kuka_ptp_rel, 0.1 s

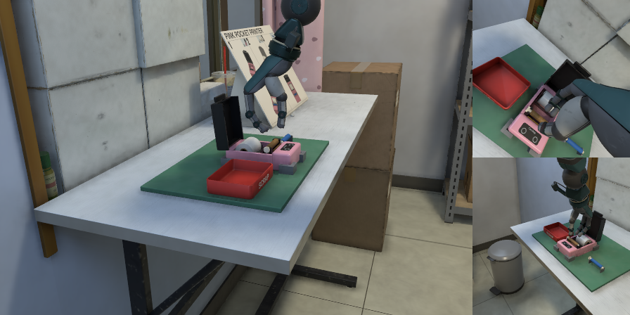R joints -10 87 73 -1 12, 596 119 847, -29 8 -95, 96 0 -29, 23, tips 15 28 124, 21 66 125, 4 66 125. Torso joints 936. Camera 332 937 1074, 37 -87 -33, -92 -38 -3

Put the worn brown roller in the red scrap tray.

PTP_REL {A1 0.11, A2 0.56, A3 -0.86, A4 0.62, A5 -0.24}
GRIP(23.9)
